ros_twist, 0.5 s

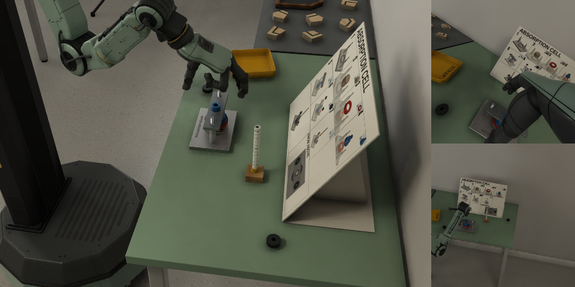R 563 -120 115, -2 12 -99, 100 4 -1, 115, tips 20 -13 147, 30 125 149, 8 126 150, -14 49 80. Camera 762 -1165 851, -14 74 -66, 98 18 -1

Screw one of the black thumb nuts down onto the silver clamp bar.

twist: {linear: {x: -0.043, y: 0.135, z: 0.030}, angular: {x: -0.13, y: -0.01, z: 0.00}}
gripper: {position: 0.079}
thumb: {thumb_x: -0.002, thumb_y: 0.043, thumb_z: 0.001}
index: {index_x: 0.000, index_y: -0.040, index_z: 0.002}
middle: {middle_x: 0.000, middle_y: -0.037, middle_z: 0.000}
ring: {ring_x: 0.000, ring_y: 0.000, ring_z: 0.000}
